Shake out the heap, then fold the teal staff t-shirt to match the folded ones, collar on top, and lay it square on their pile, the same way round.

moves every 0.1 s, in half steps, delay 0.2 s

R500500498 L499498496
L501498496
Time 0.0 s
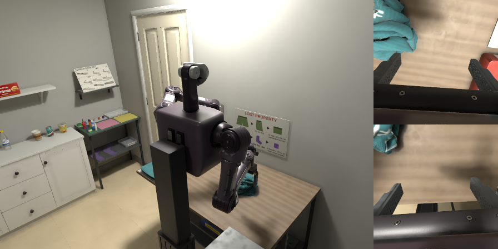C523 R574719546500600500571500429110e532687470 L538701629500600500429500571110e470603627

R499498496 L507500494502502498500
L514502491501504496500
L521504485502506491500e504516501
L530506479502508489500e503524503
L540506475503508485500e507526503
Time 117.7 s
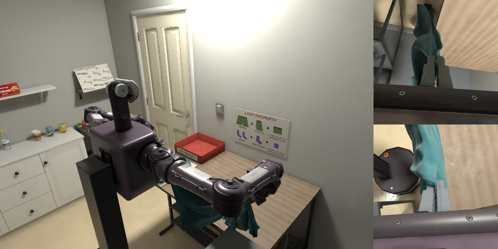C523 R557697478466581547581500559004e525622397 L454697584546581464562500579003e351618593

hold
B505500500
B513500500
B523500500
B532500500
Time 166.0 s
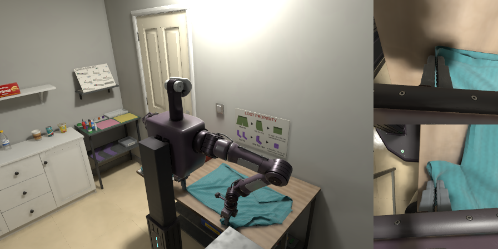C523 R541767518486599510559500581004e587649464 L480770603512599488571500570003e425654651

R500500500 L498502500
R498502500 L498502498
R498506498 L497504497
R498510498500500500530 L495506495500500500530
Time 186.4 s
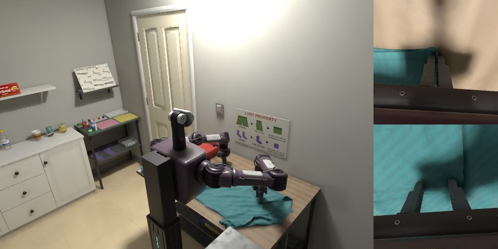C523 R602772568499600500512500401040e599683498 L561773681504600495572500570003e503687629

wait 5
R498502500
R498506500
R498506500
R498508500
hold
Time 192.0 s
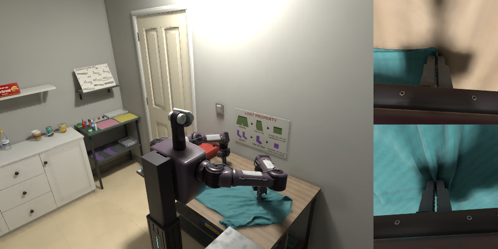C523 R602772569500600500513500401004e599683498 L561773681504600495572501570003e503687629

R496472499 L491470496
R496480501e500506508 L491480496
Re500508508
hold
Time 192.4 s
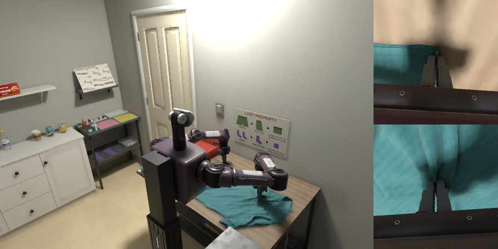C523 R601767568500600500513500401004e599682497 L561768681504600495572500570003e501680632

hold
hold
hold
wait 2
R498506498
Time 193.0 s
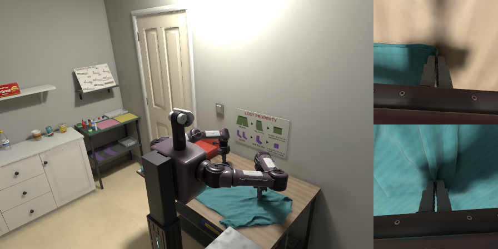C523 R602767569500600500513500401004e599682497 L561768681504600495572500570003e501680632

R498510498
R498512500
R498510500500500498521e501498514
Re501496512
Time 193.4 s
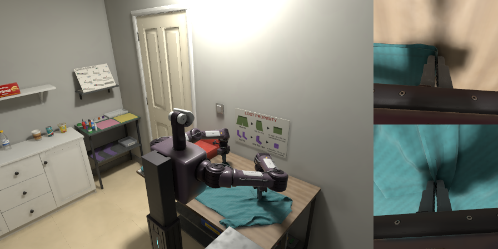C523 R602770569499600500513500401004e599683497 L561768681504600495572500570003e501681632

hold
R496500499
hold
hold
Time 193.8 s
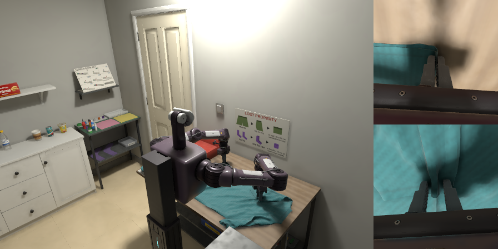C523 R601770569500600500513500401025e599683498 L561768681504600495572501570003e501680632

hold
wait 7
R498490500
R498484500
R498488498
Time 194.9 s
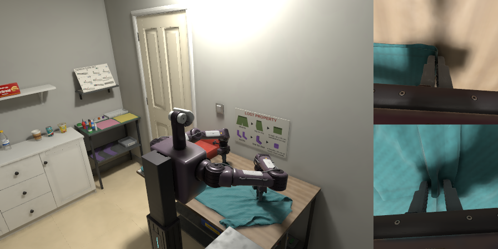C523 R602770569500600500513500401025e599682498 L561768681504600495572500570003e501680632

hold
hold
R498498500500500500476
hold
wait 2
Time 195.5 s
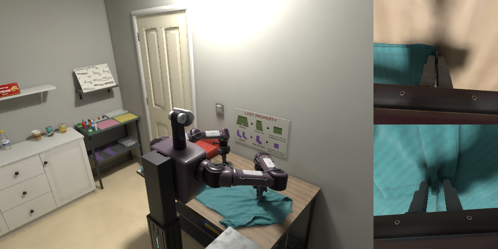C523 R602769569500600500512500401025e599682497 L561768681504600495572500570003e501680632

hold
hold
hold
hold
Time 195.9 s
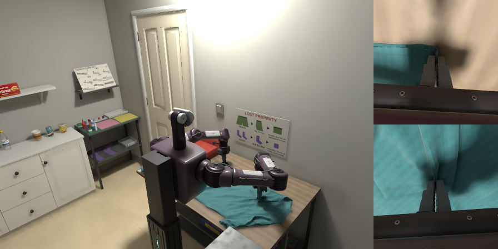C523 R602769569500600500513500401003e599682497 L561768681504600495572500570003e501680632

R498486498e500504502
R498476498e500506500
R498474500
R498480500
R498490500
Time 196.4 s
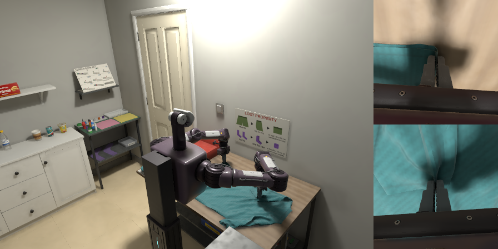C523 R602765568500600500513500401003e599682497 L561768681504600495572500570003e501681632

R498496500
hold
hold
hold
R496494499500498500500 L493494495
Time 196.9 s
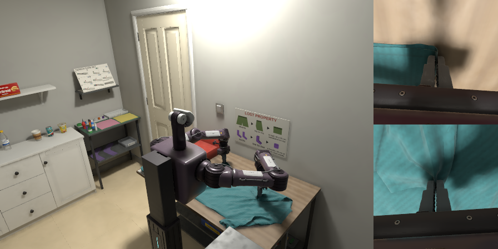C523 R602764569500600500513500401003e599682497 L561768681504600495572500570003e501681632

R493492497500496500500e501490504 L491490494500500498500
R492488493500492500500e500486502 L486482491
R492484490500488500500e501482496 L483474489500500498500
R492480490500486500500e502480498 L481470488497500497500
R494476489500484500500e502482498 L480468484
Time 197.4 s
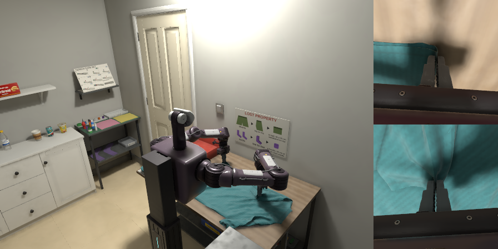C523 R601762568500600500517500402003e599679496 L560765680505600495572500570003e498676636

R492476490500484500500e502484498 L483464485
R492482490500486500500e502488498 L485472485498500498500
R496488493500490500500e500488500 L488480490
R497492495500494500500e500490502 L491490494
